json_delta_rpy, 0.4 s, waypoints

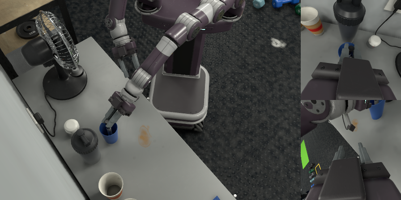R 453 -203 165, 69 40 -60, 21 -91 -35, 45. L 680 -267 131, 65 -53 -55, -66 -75 -5, 16. Camera 1234 1 1286, -50 -9 -86, -13 99 -2

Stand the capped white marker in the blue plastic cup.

{"right": {"position": {"x": -0.2, "y": 0.0, "z": 0.1}}, "left": {"position": {"x": 0.3, "y": -0.2, "z": -0.2}, "grip": 0.49}}
